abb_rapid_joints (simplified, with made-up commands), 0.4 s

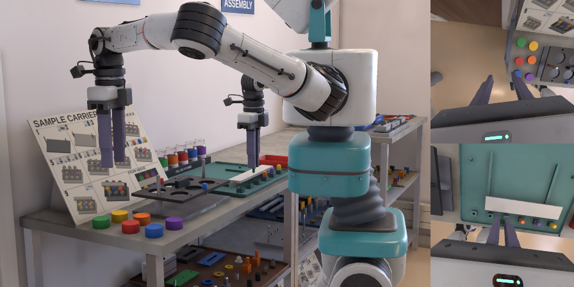R joints 96 80 -99 138 88 -87 73, 299 -298 74, 1 0 -100, -26 -97 0, 12. L joints 127 46 -123 90 115 -85 36, 494 289 197, 0 0 -100, 0 -100 0, 53. Torso joints 358. Base. Camera -61 1422 446, 27 -95 -17, -96 -27 -2
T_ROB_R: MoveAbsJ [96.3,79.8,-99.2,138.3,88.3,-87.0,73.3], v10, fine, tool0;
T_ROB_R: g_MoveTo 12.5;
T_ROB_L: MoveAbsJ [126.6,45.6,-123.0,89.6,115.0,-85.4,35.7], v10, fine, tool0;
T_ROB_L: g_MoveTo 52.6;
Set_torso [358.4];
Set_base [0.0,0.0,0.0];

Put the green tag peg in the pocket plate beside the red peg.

T_ROB_R: MoveAbsJ [101.0,59.8,-94.0,128.1,97.8,-91.0,83.0], v300, fine, tool0;
T_ROB_R: g_MoveTo 0.0;
Set_base [0.1,0.0,0.0];
